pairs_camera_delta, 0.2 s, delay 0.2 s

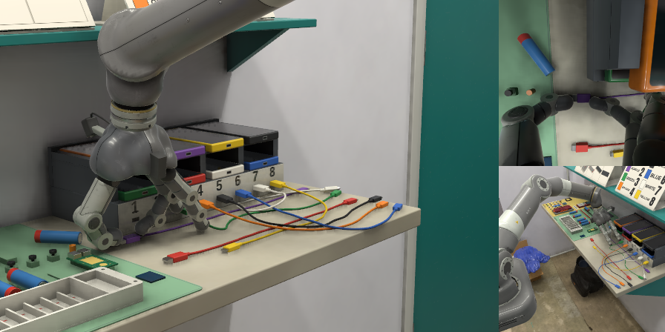R -169 99 1129, -10 89 44, 72 -24 65, 25, tips 0 -26 158, 30 111 167, 0 22 160, -30 109 169. Camera 352, -1 -98 -22

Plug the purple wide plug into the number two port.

position x=-1 y=-16 z=-3 rotation rx=-0.2 ry=-0.1 rz=+0.2 grip=-15 thumb thumb_x=+0 thumb_y=+2 thumb_z=-2 index index_x=+0 index_y=-5 index_z=+3 middle middle_x=+0 middle_y=-4 middle_z=-2 ring ring_x=+0 ring_y=-4 ring_z=+2
